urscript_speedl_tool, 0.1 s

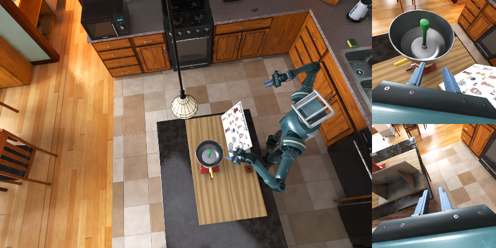R 584 1629 1066, -74 67 2, 3 1 100, 24. L 211 1582 438, -61 71 34, 49 1 87, 44. Base. Camera 2900, -6 91 40, 100 7 0

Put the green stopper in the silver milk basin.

speedl(in_tool([0.000, 0.000, 0.000, 0.00, 0.00, 0.00]), a=5) # right
rq_move(198) # right
speedl(in_tool([-0.214, 0.080, -0.024, -0.29, 0.06, 0.31]), a=5) # left
rq_move(153) # left
set_base([0.000, 0.000, 0.00])
